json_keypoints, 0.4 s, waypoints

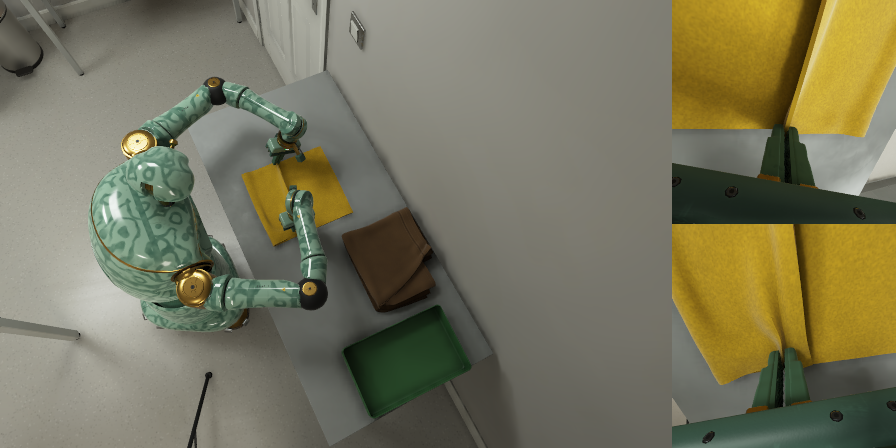R 476 -124 813, -11 0 -99, 99 -3 -11, 5. L 523 142 812, -37 1 -93, -93 3 37, 3. Base. Camera 312 -571 2224, 20 26 -94, 89 -45 6
{"right": {"points": [488.8, -123.7, 932.8, 463.9, -123.8, 814.7, 488.4, -124.5, 812.1]}, "left": {"points": [567.4, 140.9, 923.2, 512.9, 142.7, 815.7, 534.0, 142.0, 807.4]}, "base": [0.0, 0.0, 0.000]}

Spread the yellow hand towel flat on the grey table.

{"right": {"points": [496.8, -124.6, 928.2, 473.4, -124.1, 809.8, 497.4, -124.9, 807.6]}, "left": {"points": [574.7, 140.7, 917.3, 521.2, 142.4, 809.4, 540.4, 141.8, 801.8]}, "base": [-0.1, 0.1, 0.000]}
